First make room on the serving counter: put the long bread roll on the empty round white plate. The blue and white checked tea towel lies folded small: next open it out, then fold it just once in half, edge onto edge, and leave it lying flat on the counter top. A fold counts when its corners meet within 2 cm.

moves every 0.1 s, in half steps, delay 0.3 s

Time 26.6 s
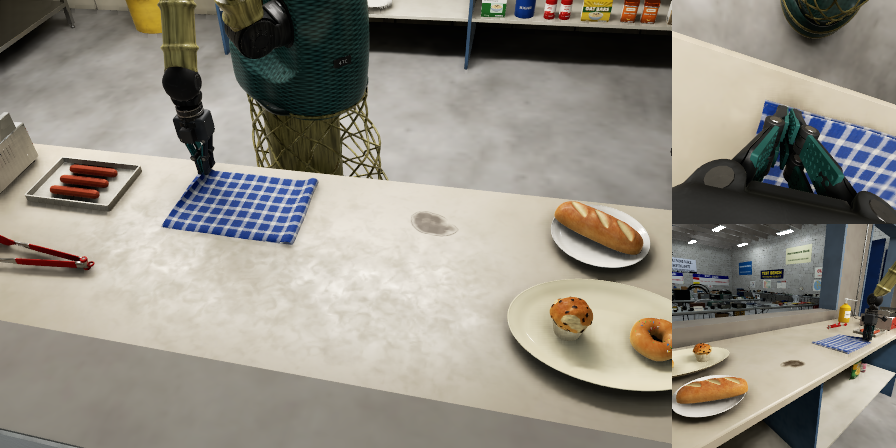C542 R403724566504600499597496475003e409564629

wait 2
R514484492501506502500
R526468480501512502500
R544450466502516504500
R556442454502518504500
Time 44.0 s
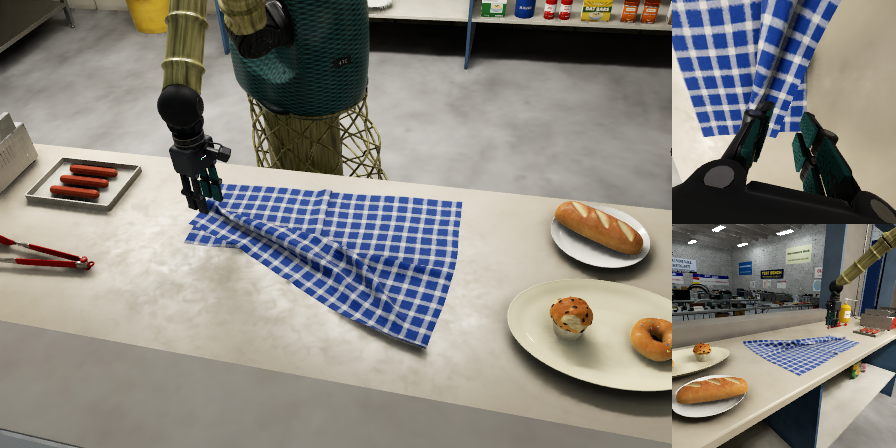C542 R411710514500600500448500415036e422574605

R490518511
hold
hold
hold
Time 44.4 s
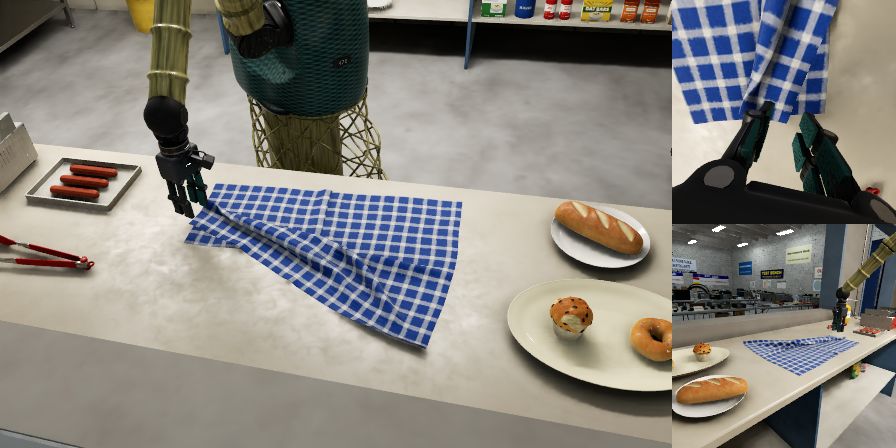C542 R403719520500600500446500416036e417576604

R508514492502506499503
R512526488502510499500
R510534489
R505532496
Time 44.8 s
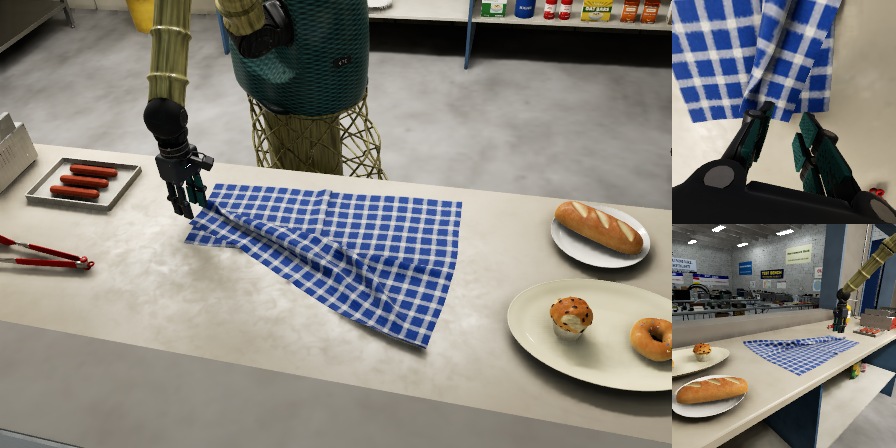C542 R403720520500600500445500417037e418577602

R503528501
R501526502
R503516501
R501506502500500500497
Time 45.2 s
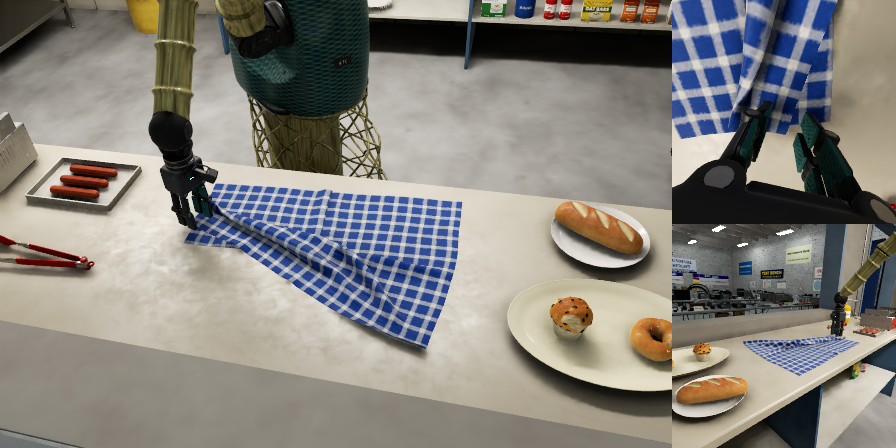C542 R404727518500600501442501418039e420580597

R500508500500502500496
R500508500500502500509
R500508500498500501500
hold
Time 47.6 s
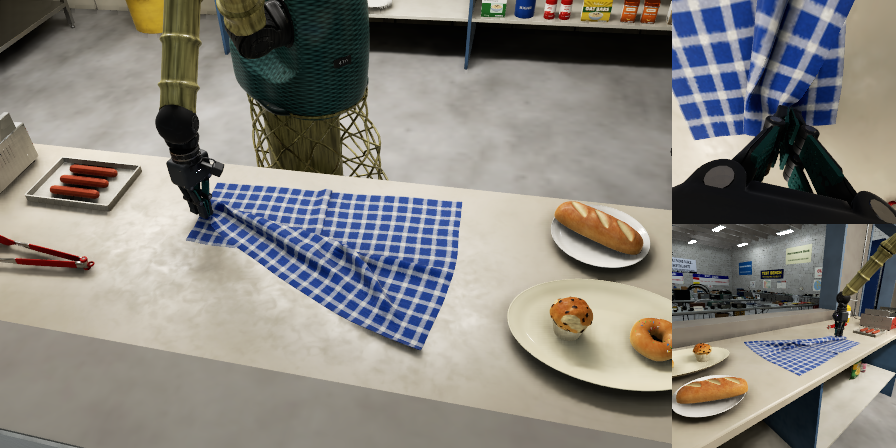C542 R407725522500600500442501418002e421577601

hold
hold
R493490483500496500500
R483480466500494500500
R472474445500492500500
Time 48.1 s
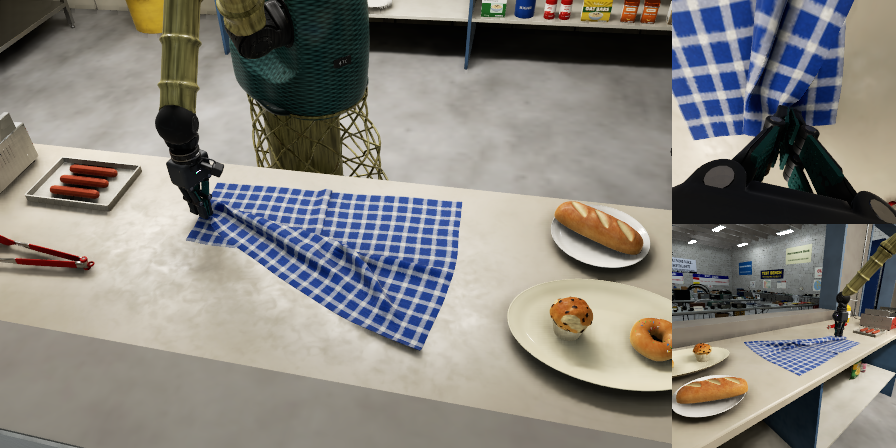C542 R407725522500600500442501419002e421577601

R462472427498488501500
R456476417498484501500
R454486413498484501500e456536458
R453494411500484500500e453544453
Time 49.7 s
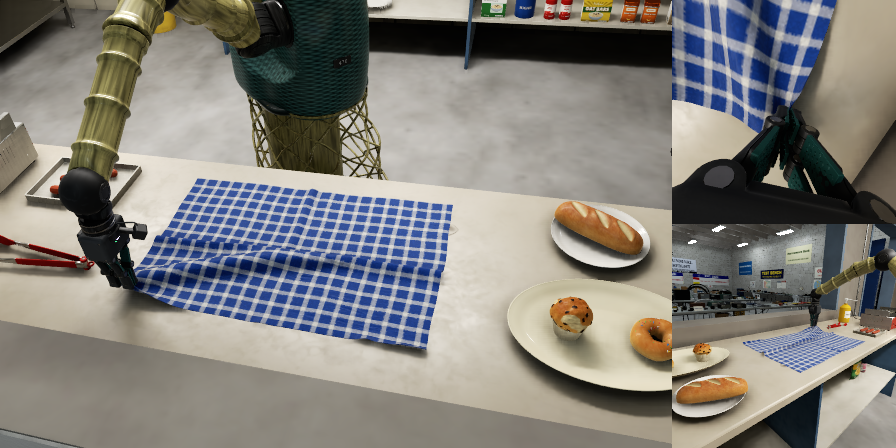C542 R376722462500600501477501403002e397615569

hold
hold
hold
hold
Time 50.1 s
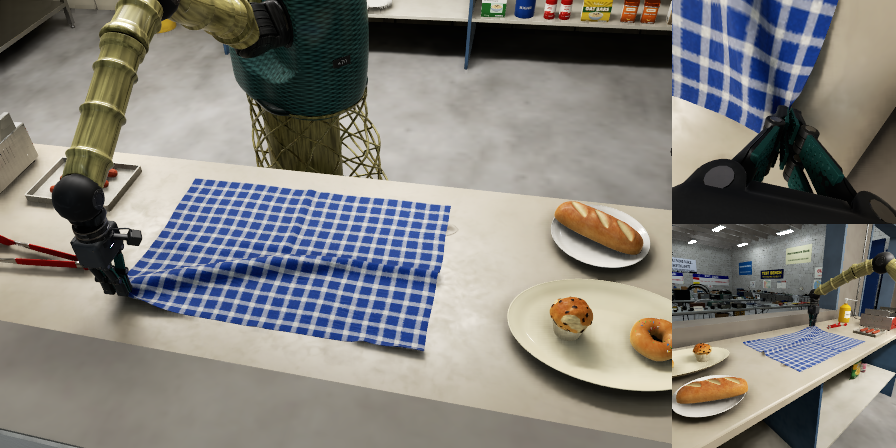C542 R375722461500600500479500402002e397615569

hold
R503500501
hold
hold
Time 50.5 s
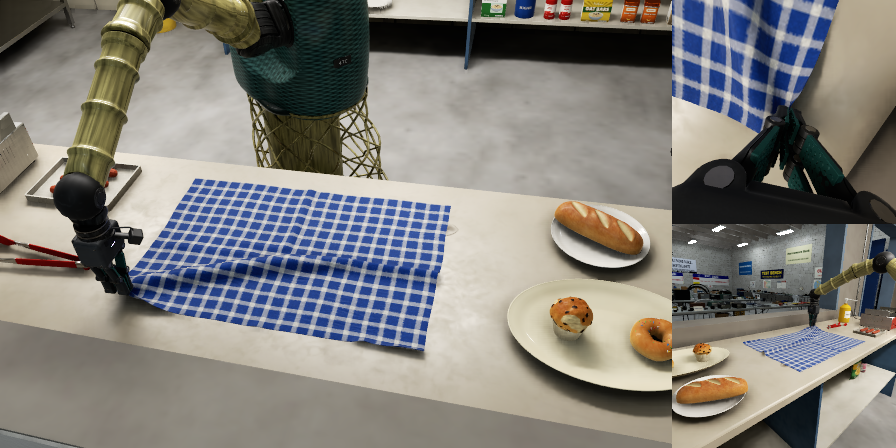C542 R375723461500600500479500402002e397615568

R498510496
R495524489
R494532485
R496524486499500498513
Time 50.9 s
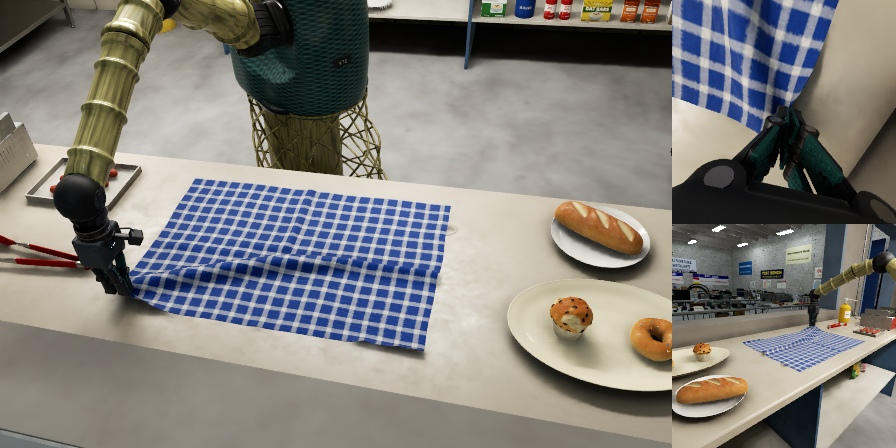C542 R375723461500600500479500402002e397616568

R497508488
R499494487498500501525
R500486485
R501480487
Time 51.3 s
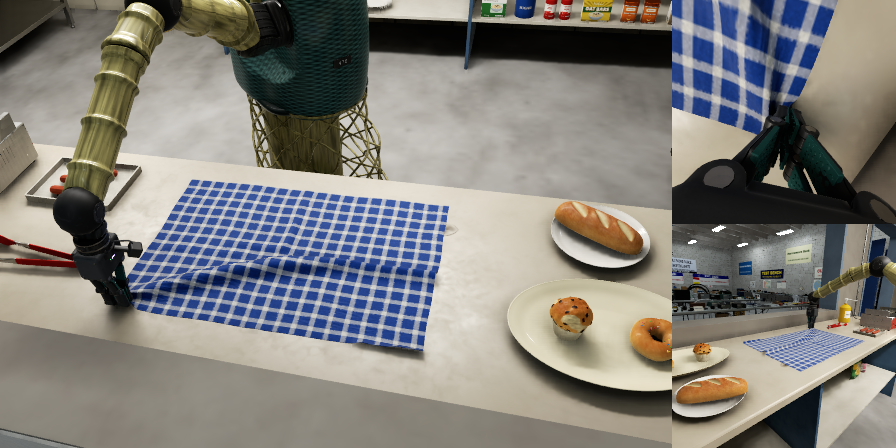C542 R374729457501600500479500402016e396621565

R499466494e493500503
R502456499500498500522e493488509
R511456510500494500500
R525464518500488500537
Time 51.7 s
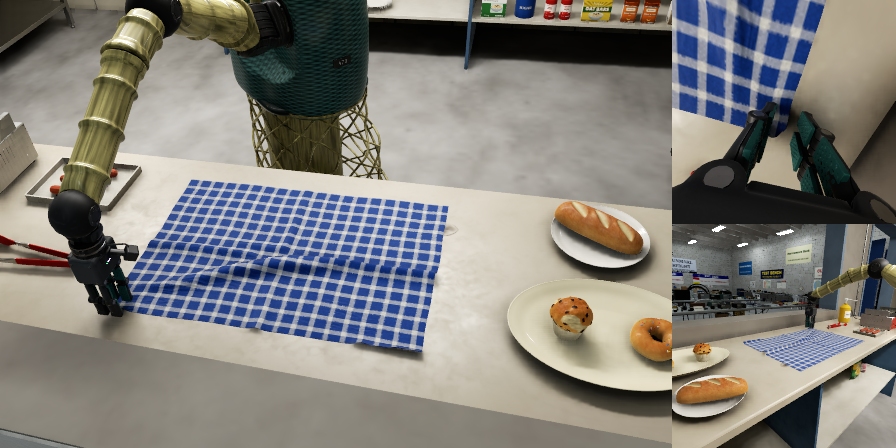C542 R374724454500600500479500402031e397622564

R534466523500484500500
R538466527500482500526
R545472535500480500500
R557480541500476500500
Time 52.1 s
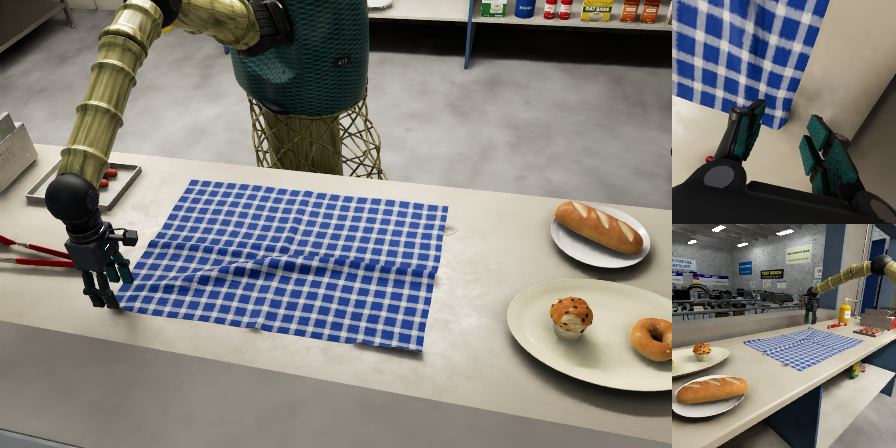C542 R378716457500600500487500401080e397615568

R571488550500472500500
R582492558501468502500e515448539
R588496562503466501500
R590498562502466499500
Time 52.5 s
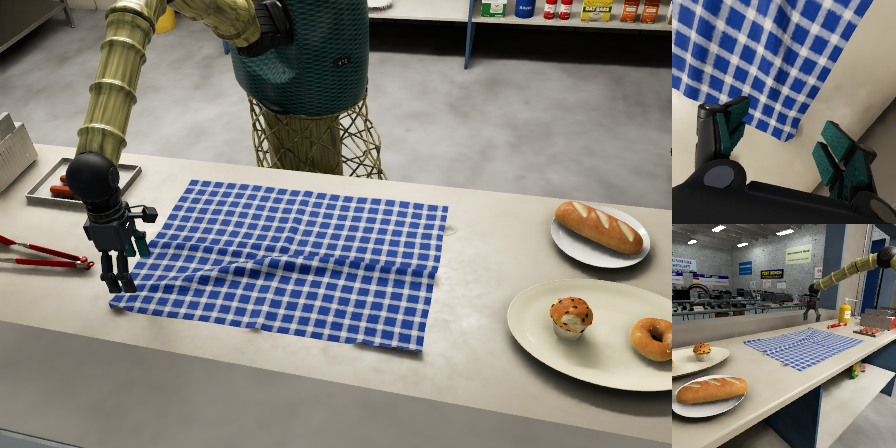C542 R388712464500600499502499400090e401604575

R588498562502468499500
R588498562502468499500e515462535
R588498562500468500500e512466534
R588498562500468500500
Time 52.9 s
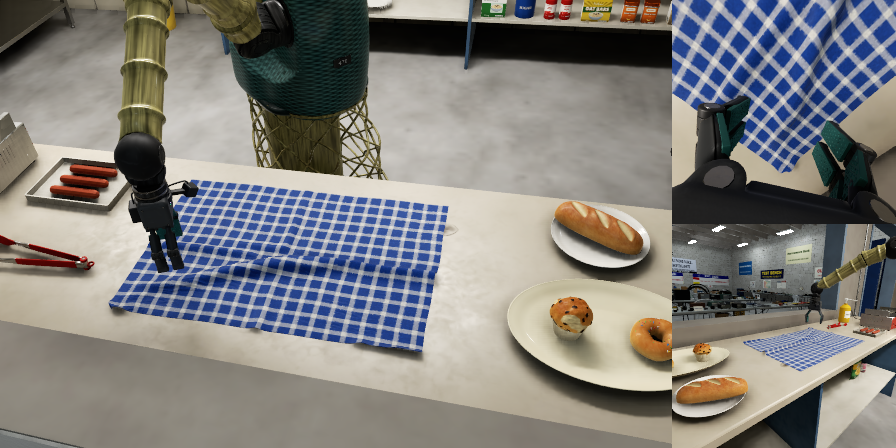C542 R409712480500600500530500405090e405594584

R588498562502466499500
R590498562502464499500
R588500562502464499500e510478524
R587498561501464497500
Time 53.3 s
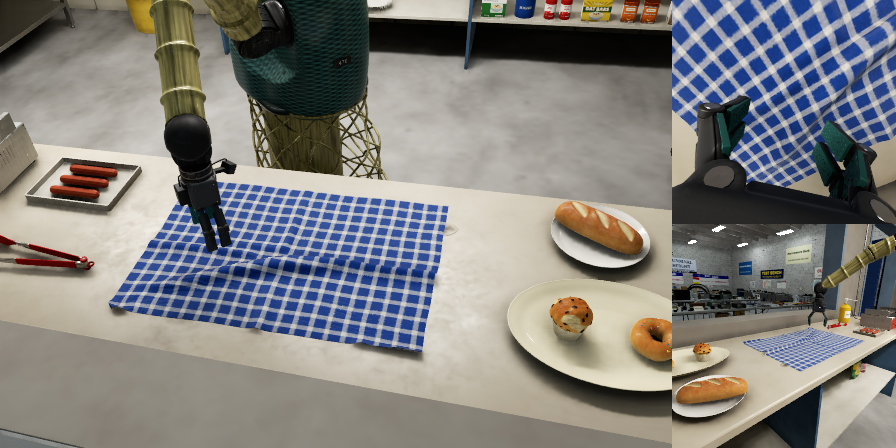C542 R426712492499600499550500414090e409586591

R587498561501464497500
R588500562502462499500
R590498562502462499500e518486516
R588500562500464500500e516488513
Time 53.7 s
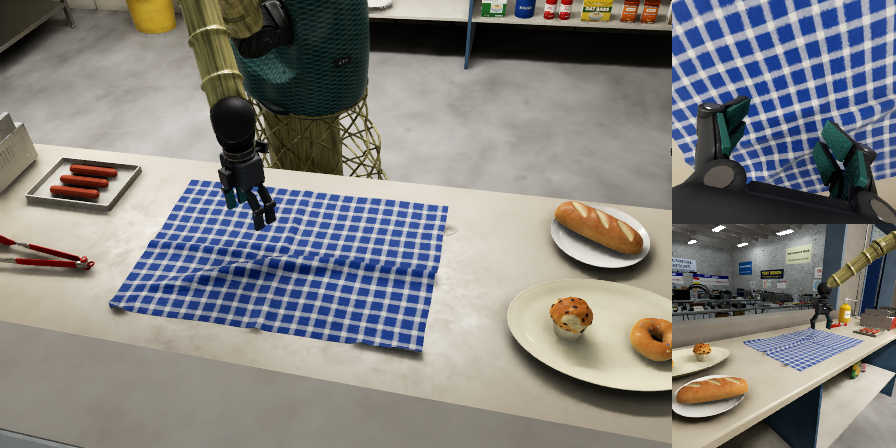C542 R445712505500600499572500431090e413581597

R585504561500462500500e517492510
R584512560502462499500e520498502
R578532554502472499500e531504491
R565548544502482499500
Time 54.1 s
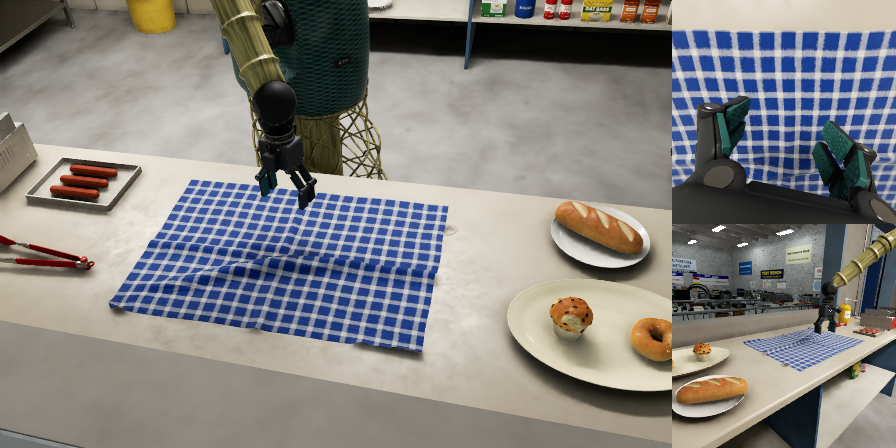C542 R465712519499600499589500455090e418578600

R546548530501488497500
R528534519499492498500
R513516510
R504504505
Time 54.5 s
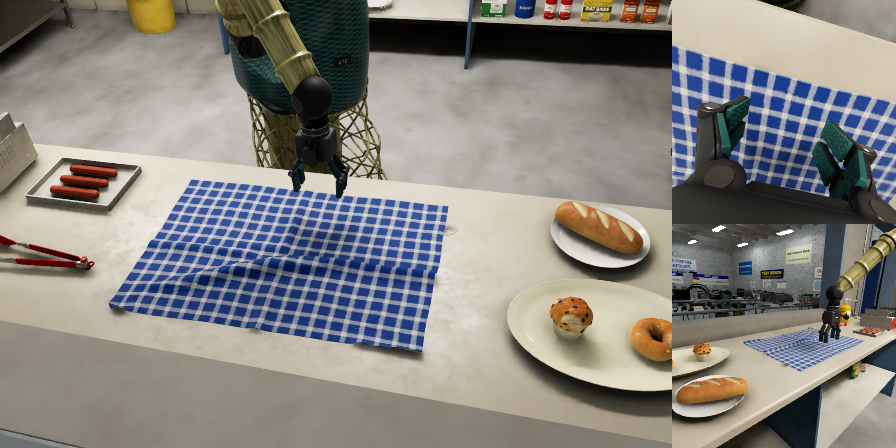C542 R480719530499600500596501473090e426580597

hold
hold
hold
hold
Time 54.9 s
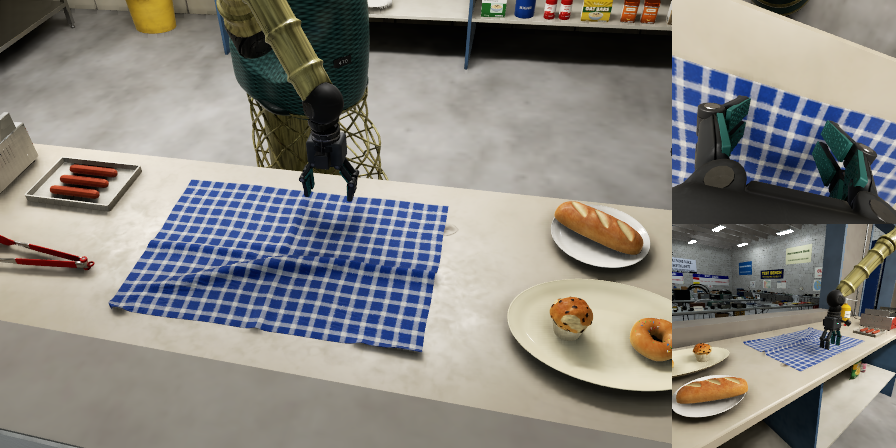C542 R483723532500600499597500476090e428580597

R486502504
R472508506
R472514506
R480520504
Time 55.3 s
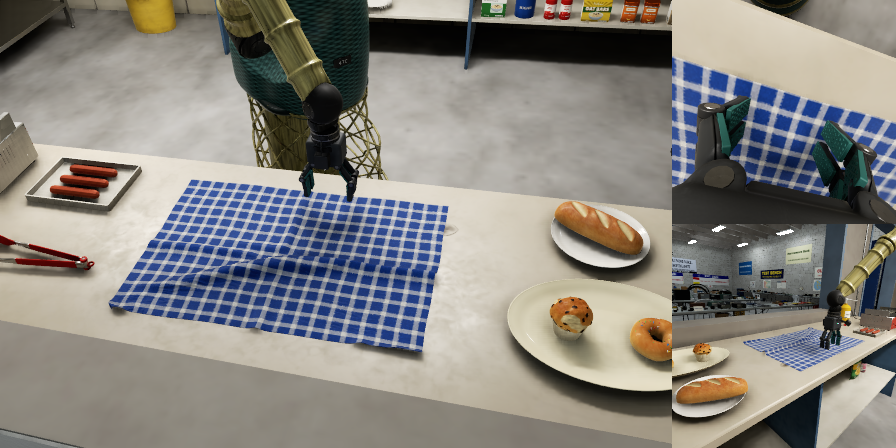C542 R483723532500600500597500476090e427580597

R488526503
R494526502
R500524500
R501522502
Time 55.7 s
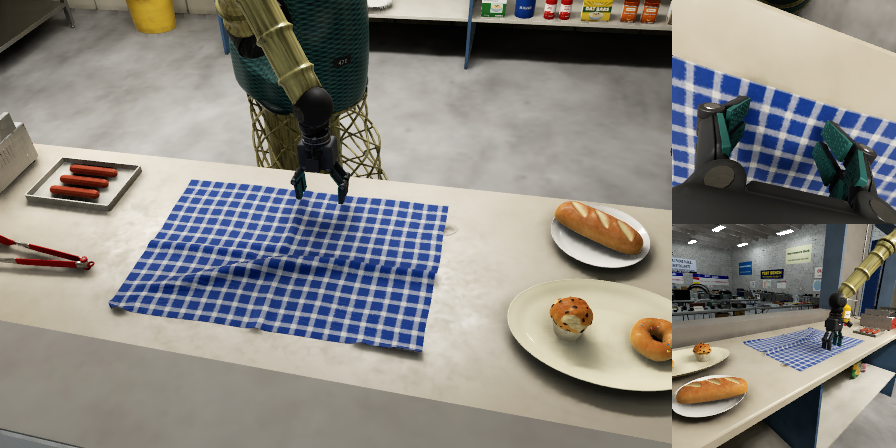C542 R477727533500600500597500475090e426581596

R504514514
R507506525
R510506533e504494509
R511506535e505494511
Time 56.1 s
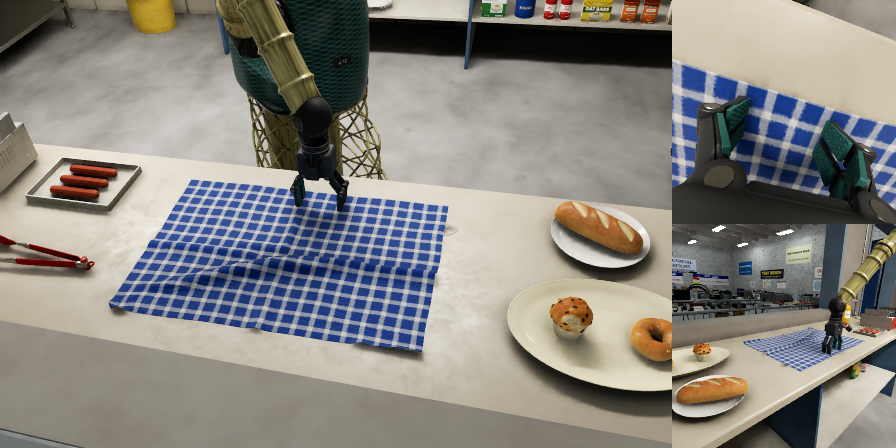C542 R477731534500600500597500475091e428582594

R507506532e509492511
R506506528e511492510
R505506517
R501504508
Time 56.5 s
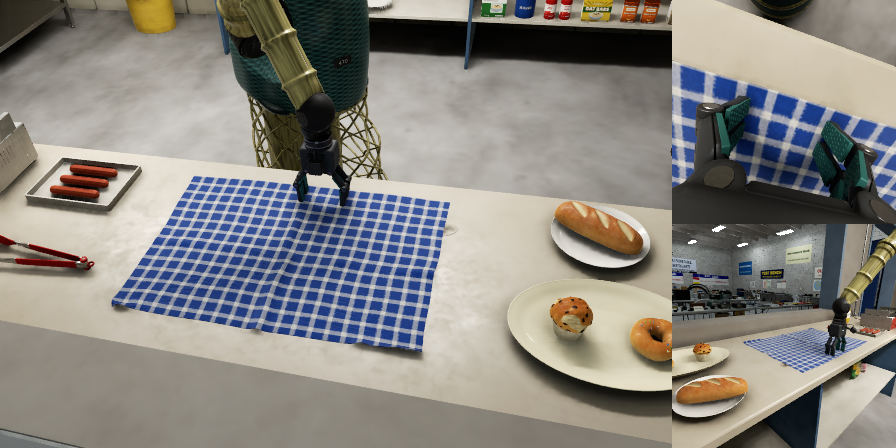C542 R479731540500600500597500476091e429580597

R499494503
R501482502500500500490
R511468500500500500490
R523456497500500500461
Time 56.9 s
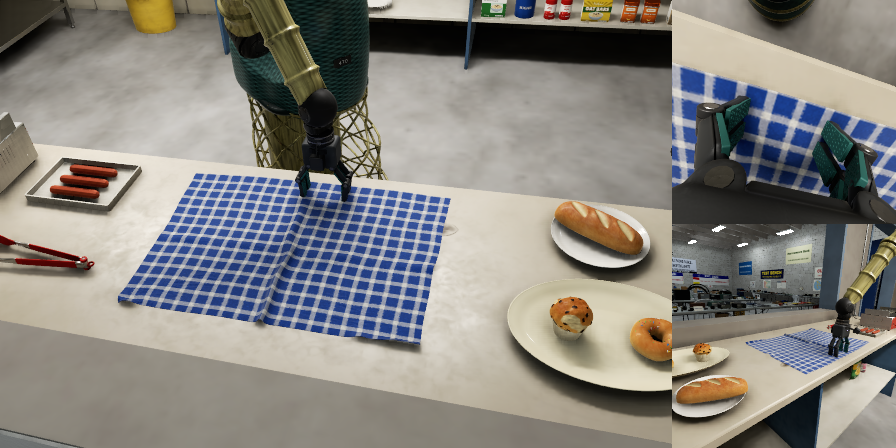C542 R479731542500600500597500476090e429579598

R533446495
R543438493500500500468
R554442490
R566456487e523500503
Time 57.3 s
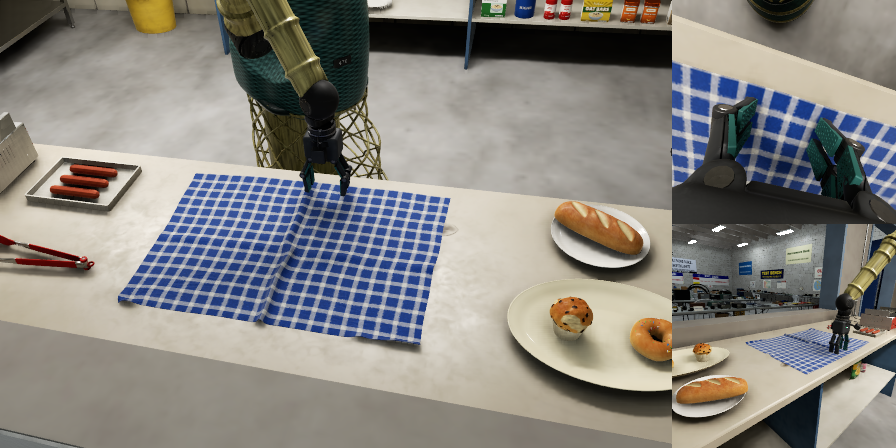C542 R483722542500600500597500476051e429576603

R580476483e541510489
R592490482e559516481
R601496483
R601500483
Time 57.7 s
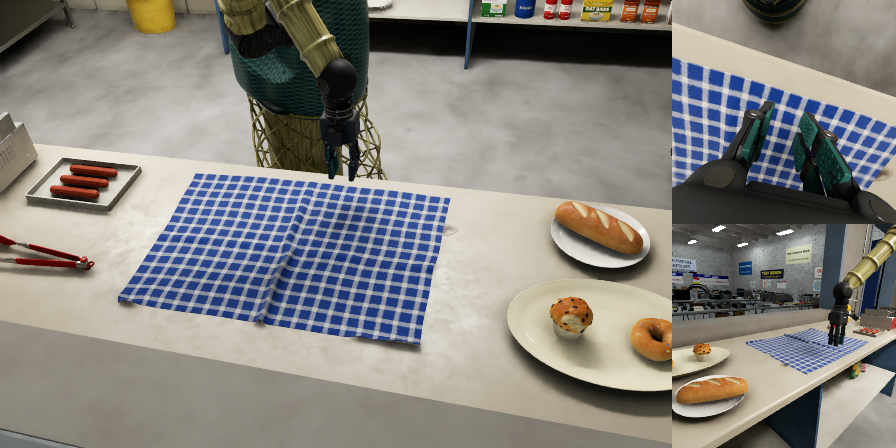C542 R495712539500600500597500475036e435576604

R598500480
R598500480
R599504481e565534479
R599508481
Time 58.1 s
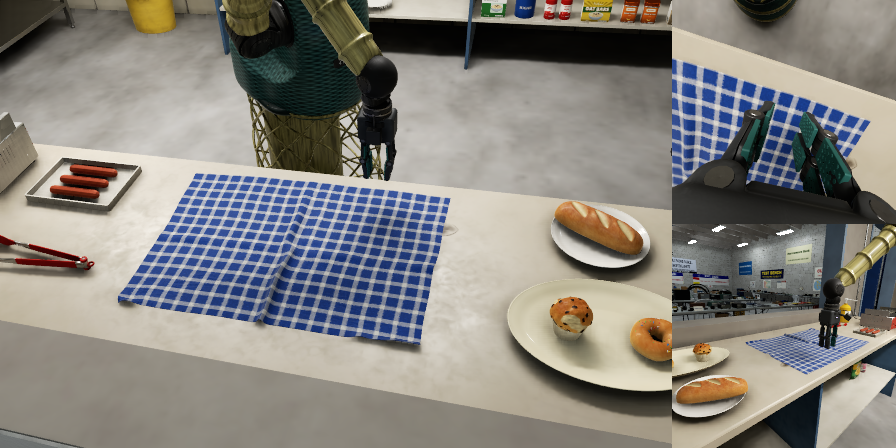C542 R519712535499600500597501476036e451580600

R590520481
R578532484
R556532489
R536524493
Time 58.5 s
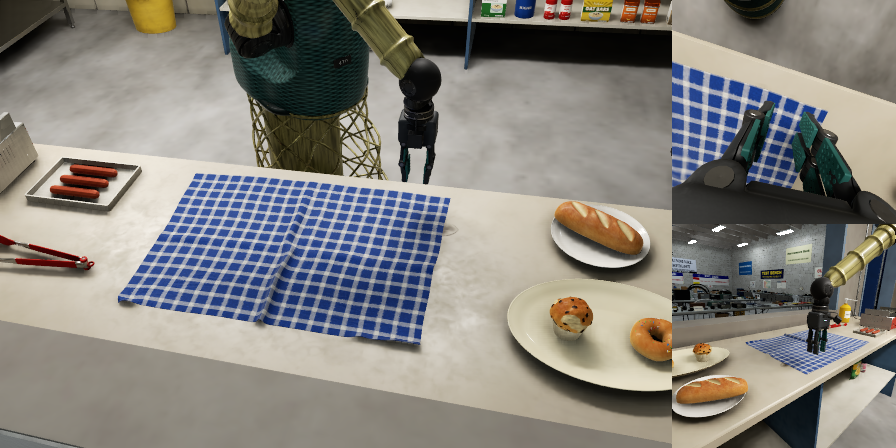C542 R541714530499600500597501476036e466589596

R516512497
hold
hold
hold
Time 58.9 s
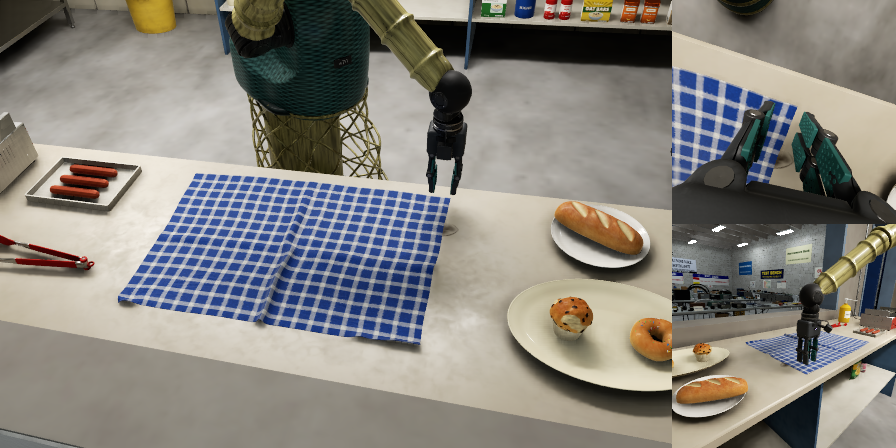C542 R550719529500600500597500475036e474594593

hold
hold
R497500499
hold
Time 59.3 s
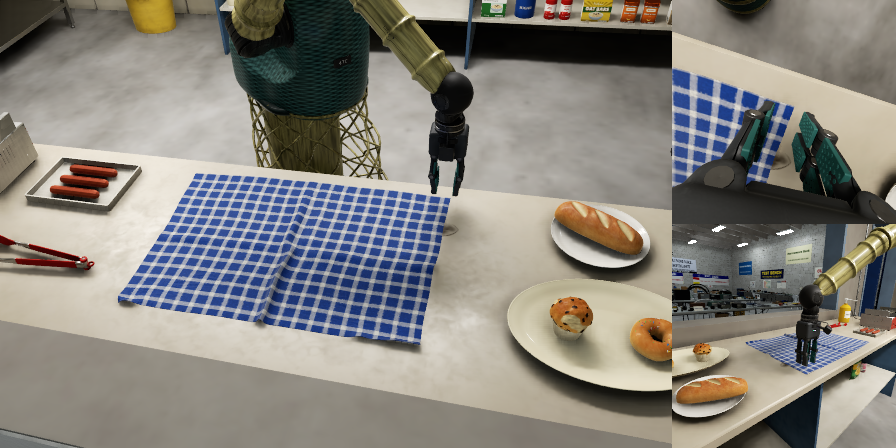C542 R550719529500600500597500476036e474594593

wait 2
R500514504502502504507
R497530508503504507500
R500538504
R501534502
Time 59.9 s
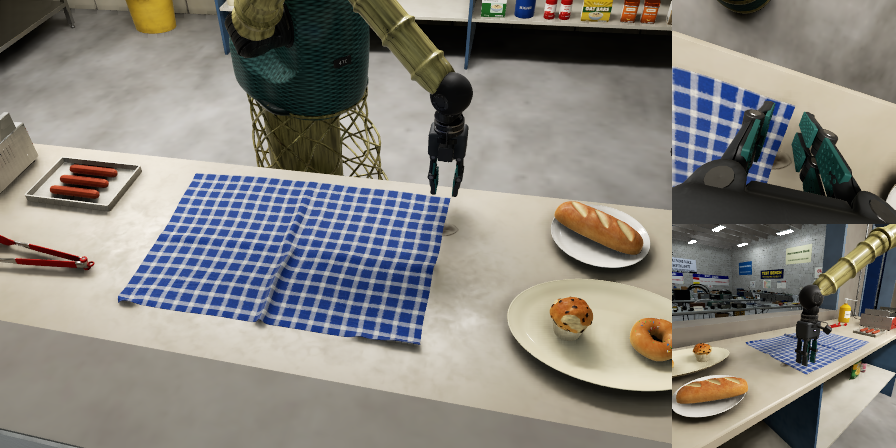C542 R549720528500600500597500475036e475595593

R499530503e506514489
R501526502e504512489
R500516500e504508494
R500506500e502502499
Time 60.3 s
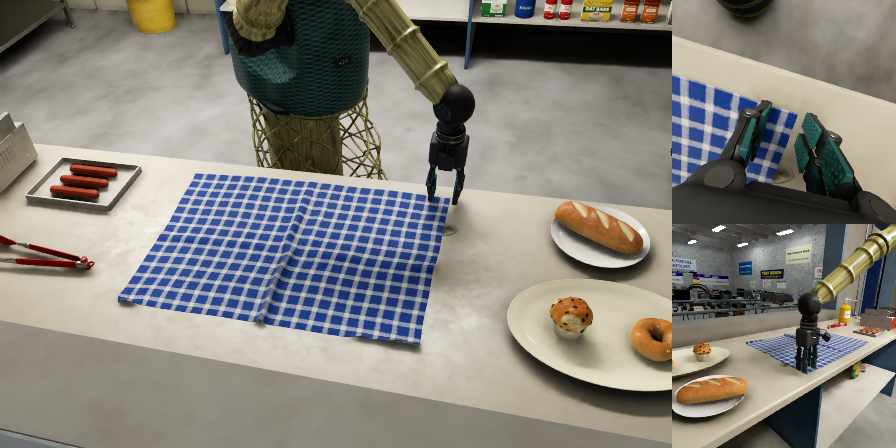C542 R549727529497600501596504474043e478598591

Re501502497
hold
R500506500500500500490
R494504502
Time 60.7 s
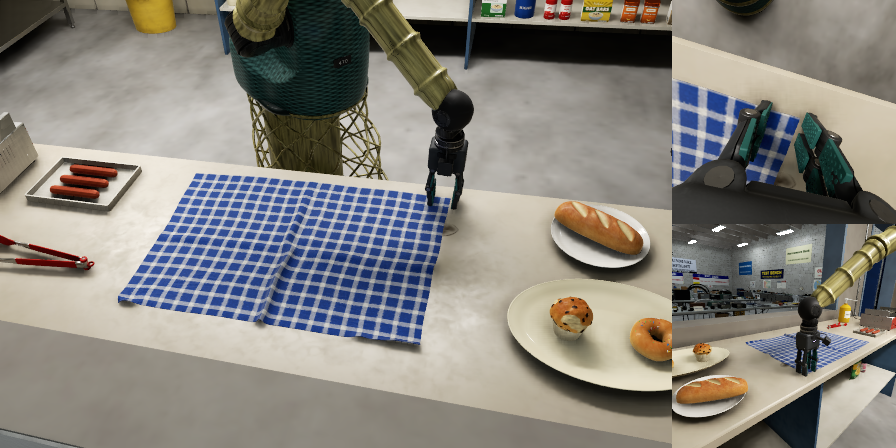C542 R549729529497600501596503474042e478599591

R490502502501500502479
R488502503
R489504505500500500490
R488504503
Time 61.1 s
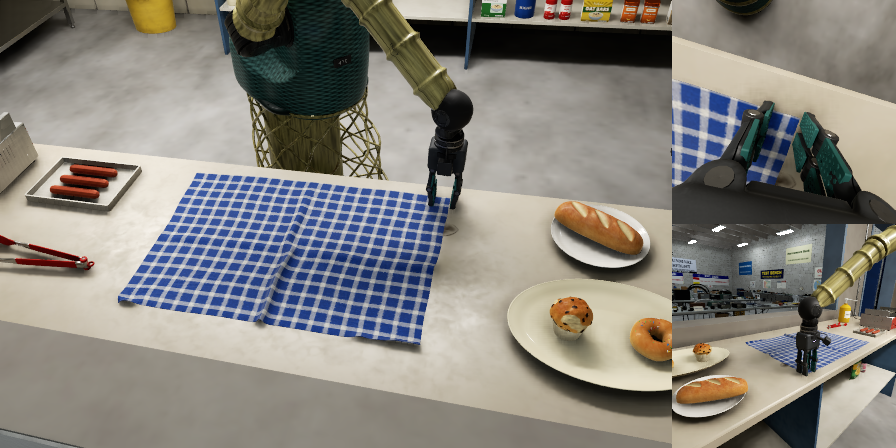C542 R548729530497600501596503474029e478598591

R488504503500500500494
R486504504500500500494
R488504503
R493504503
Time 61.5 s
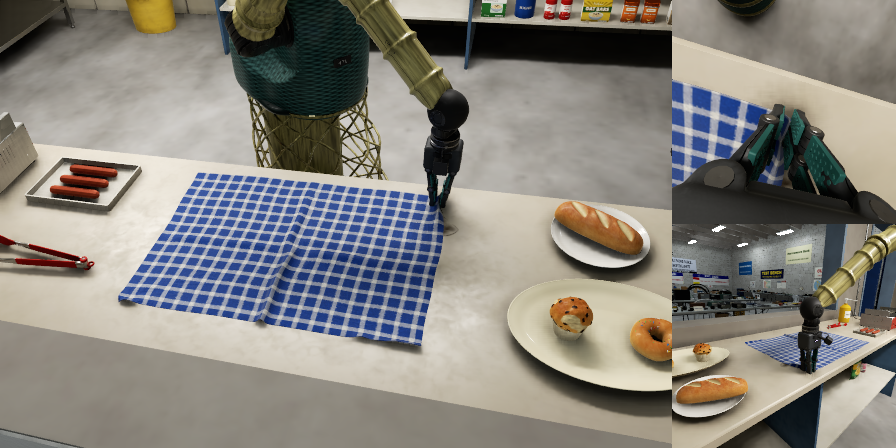C542 R546730530496600501596504474003e476597591

R496500502
R500484500
R500468500
R500472500
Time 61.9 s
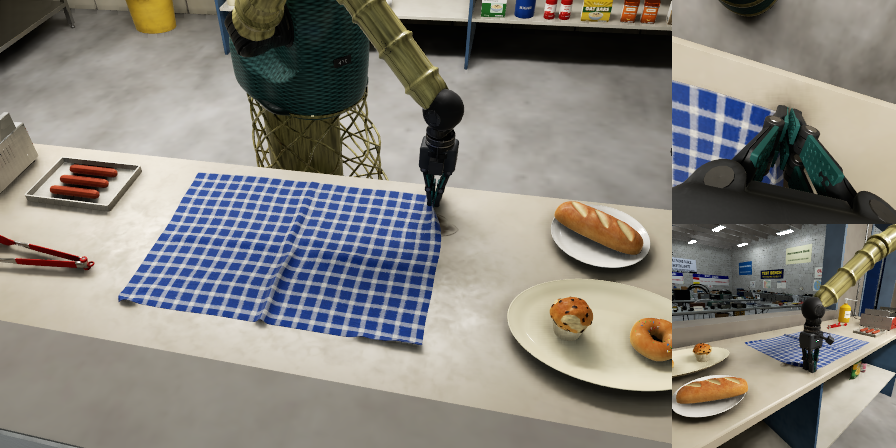C542 R544730531497600501596503474003e475596591

hold
hold
hold
hold
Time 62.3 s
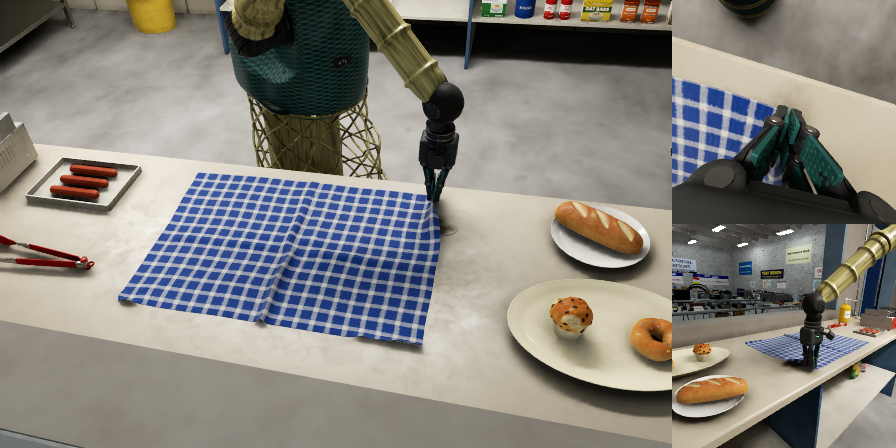C542 R544725531497600501596504474003e474594593

hold
hold
R501500502
hold
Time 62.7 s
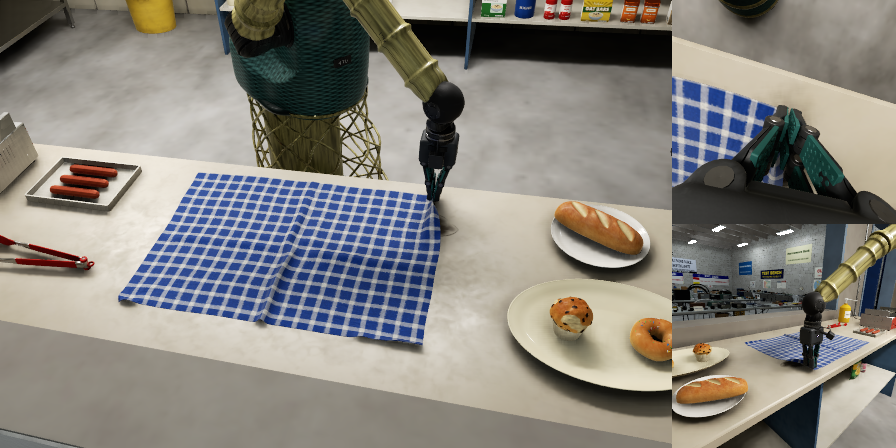C542 R544725531497600501596504474003e474594593

hold
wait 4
R486484493499496498500
R469468483499490498500e454486494
R450452474498486496500
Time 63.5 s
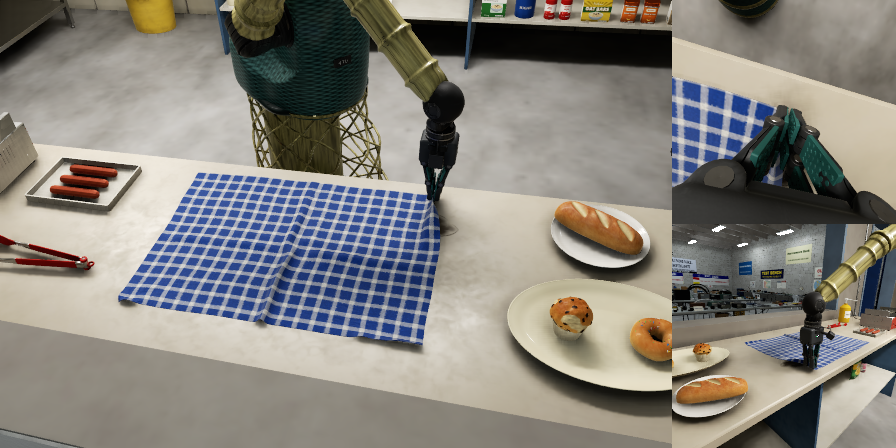C542 R544725531497600501596504474003e474594593

R436446467500482496500
R424448461500478496500
R416456458499478498500
R413462455500480500500e415492484
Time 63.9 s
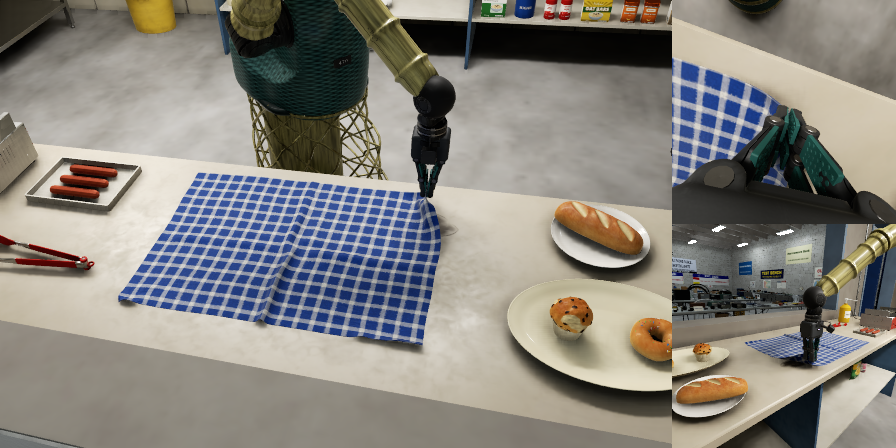C542 R536717526499600500598501482003e461590592

R411468455501480502500e417498484
R409470454500482500500e418500487
R409472456500482500500e422502490
R406474460499482503500e423504492
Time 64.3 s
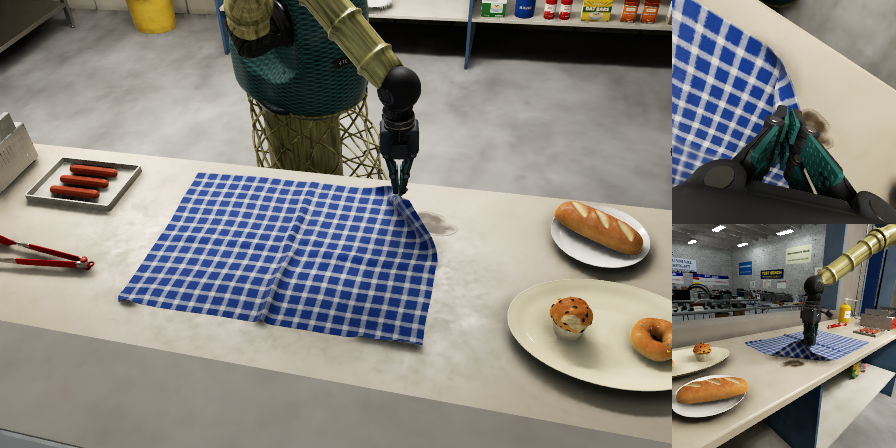C542 R518708517500600500600500498003e441588588

R404478463499482503500
R403484468500482500500
R401486473500482500500
R398490476499484503500
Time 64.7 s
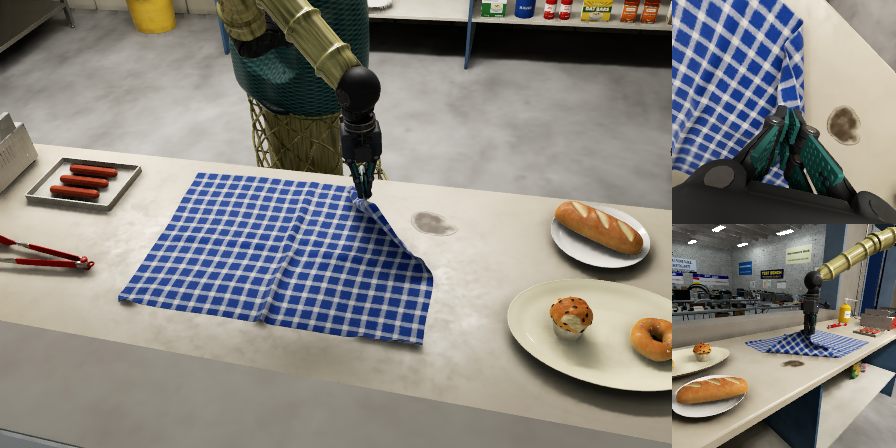C542 R494702506500600500599500514003e423589587

R398492481499484503500e420510506
R398496490500488500500
R395500495500494500500
R396504506501500502500
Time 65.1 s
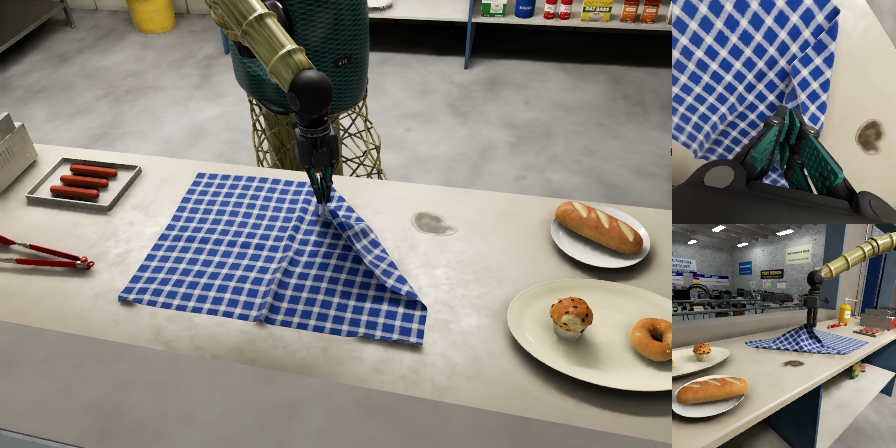C542 R472699501500600500596500527003e405590587

R400506517501504502500e430500530
R406510534499508503500e430496539
R408514548499514503500
R418516562501516502500
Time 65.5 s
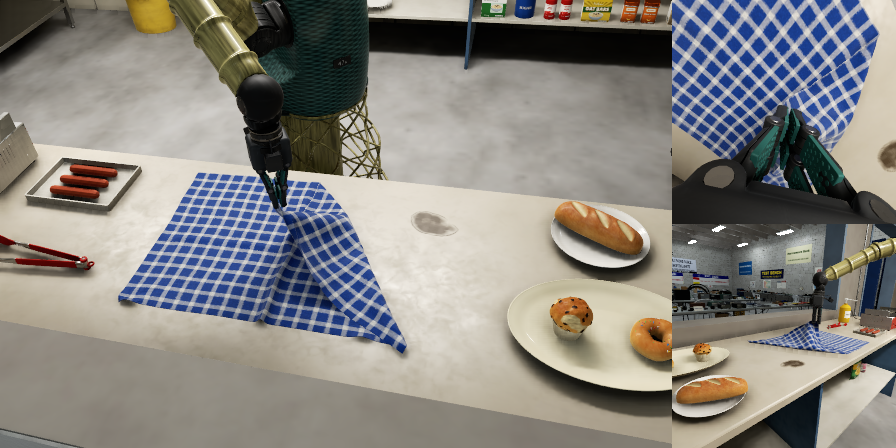C542 R451700501501600500596499529003e388592592

R430516571500518500500
R444514568501518502500e462480553
R455512558501514502500e499468548
R463512555503512501500e563436551
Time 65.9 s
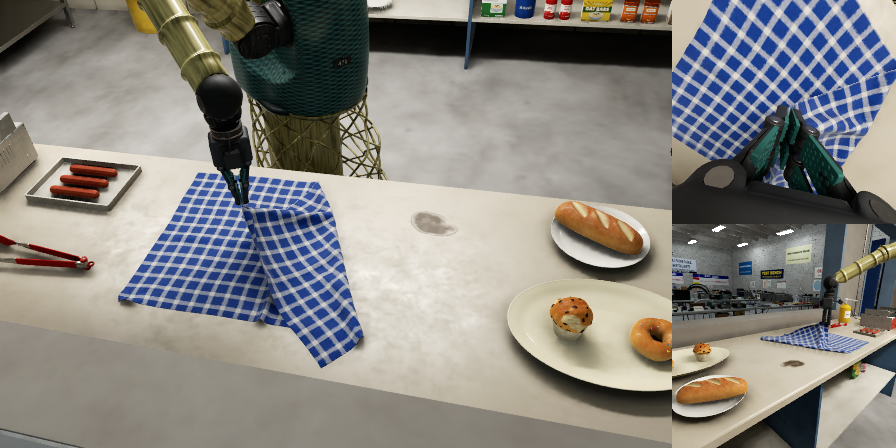C542 R432704512501600500598499519003e375588604

R464512563501514502500e609420556
R461510571501516502500e615426555
R459514581501518502500e605440551
R457520586500520500500e594452547
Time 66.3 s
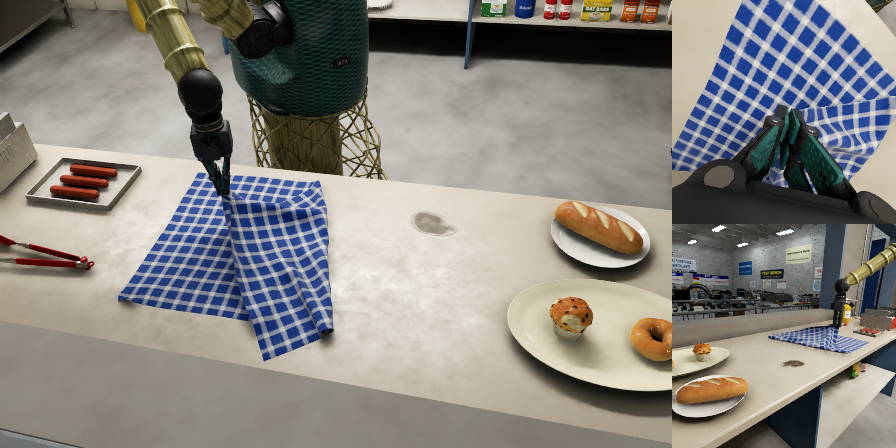C542 R420708527501600500600499507003e385576616

R457528586500520500500e578464540
R464528583501518502500e559478531
R473530579501516502500e550486520
R477538573503514501500e535492511
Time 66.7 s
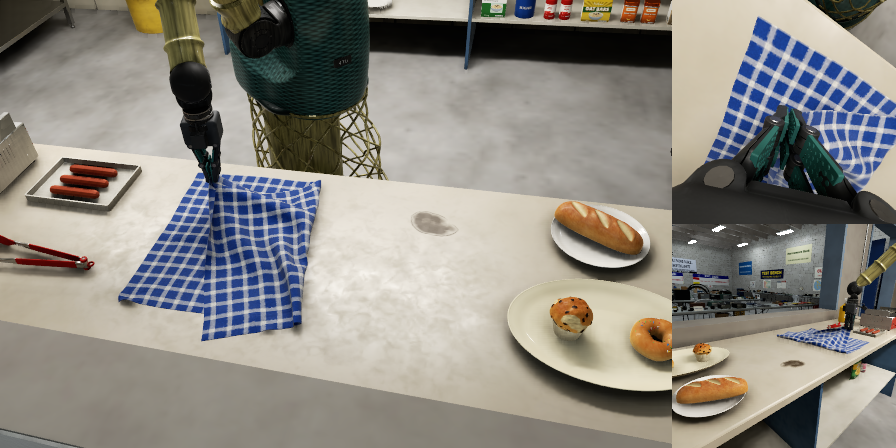C542 R412712543501600499600499494003e404566627

R483538562503512501500e516496502
R487530547501510502500
R494516531
R499506513
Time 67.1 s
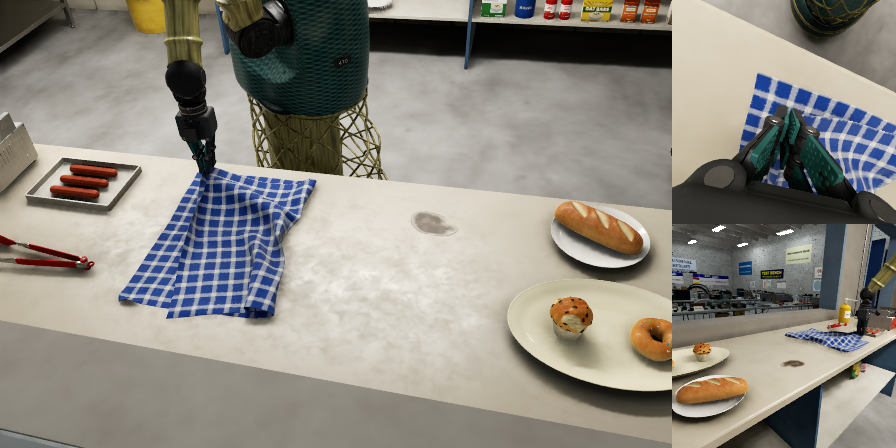C542 R406720561500600500598500481003e411564630

hold
hold
hold
hold
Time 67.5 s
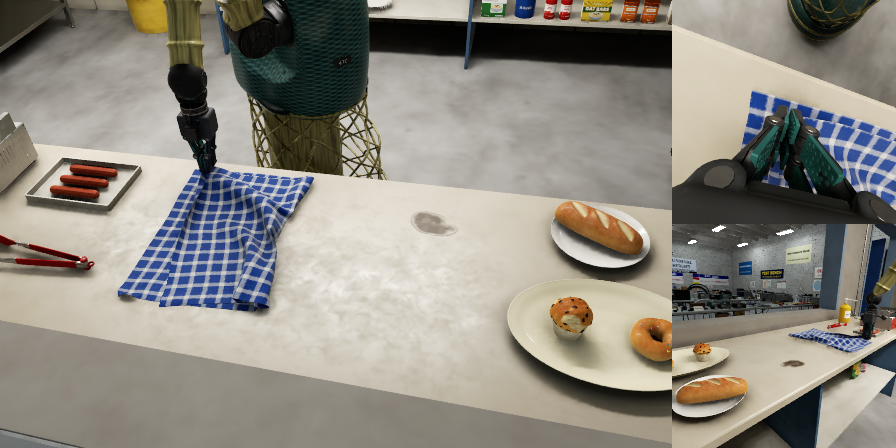C542 R405722565500600500598500479003e412563630

hold
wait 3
R490504511
R477510523e489500505
R471514528e489502500
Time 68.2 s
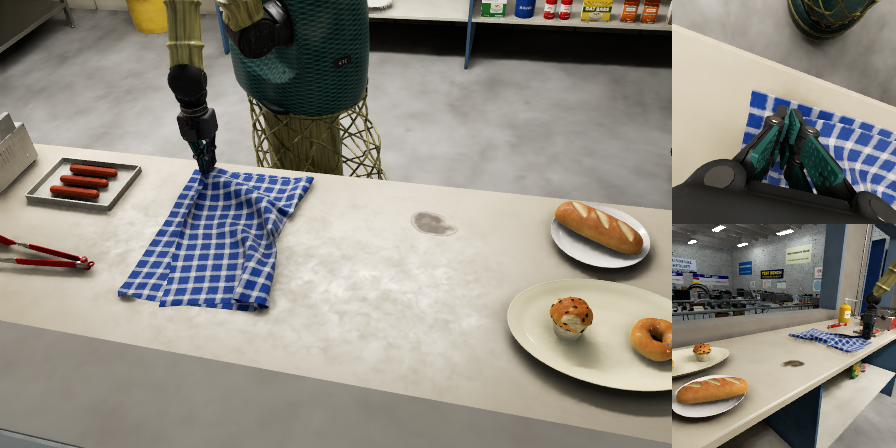C542 R404722565500600500598500479003e412563630

R469518529500498500500e489502496
R476522519e490506487
R484522509500500500511e492510482
R489510505
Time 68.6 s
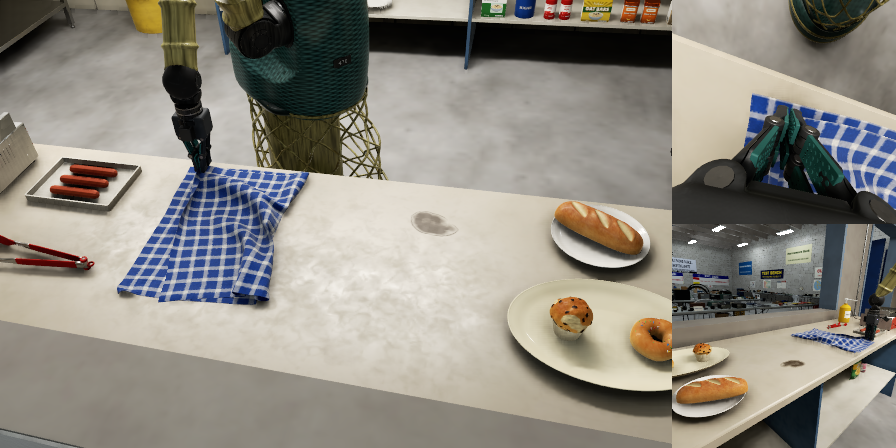C542 R398726571500600500598500480003e409564630

R489496505500500500512
R489484505e507494512
R490480502e521492513
R484488503e514496507
